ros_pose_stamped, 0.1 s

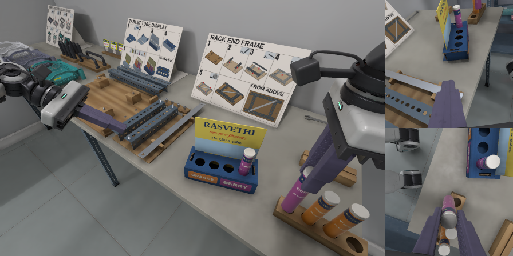R 372 -152 192, -1 -1 -100, 99 -17 -1, 27. L 471 300 138, 17 -80 -57, -99 -14 -10, 0. Base. Camera 152 18 473, 73 16 -67, 22 -98 0
right_pose: {position: {x: 0.3719, y: -0.1521, z: 0.1924}, orientation: {x: 0.763, y: 0.646, z: -0.006, w: 0.002}}
right_gripper: {position: 0.0266}
left_pose: {position: {x: 0.4714, y: 0.3004, z: 0.1384}, orientation: {x: 0.654, y: -0.600, z: 0.376, w: 0.267}}
left_gripper: {position: 0.0000}
base: {forward: 0.0000, left: 0.0000, turn_left: 0.000}

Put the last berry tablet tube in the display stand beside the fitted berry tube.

right_pose: {position: {x: 0.4021, y: -0.1116, z: 0.1915}, orientation: {x: 0.743, y: 0.669, z: 0.000, w: 0.000}}
right_gripper: {position: 0.0003}
left_pose: {position: {x: 0.4713, y: 0.3005, z: 0.1386}, orientation: {x: 0.653, y: -0.599, z: 0.377, w: 0.268}}
base: {forward: -0.0001, left: 0.0000, turn_left: 0.000}
